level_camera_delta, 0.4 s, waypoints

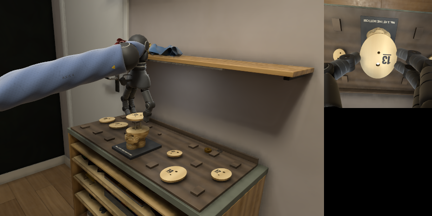R -83 282 870, 1 100 3, -71 -1 70, 70, tips 0 -47 176, 15 46 178, -15 46 178. Base. Camera 441, 1 28 96, 100 -4 0

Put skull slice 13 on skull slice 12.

R500504500500500500485t500515498i500489499m500488499 B500500500
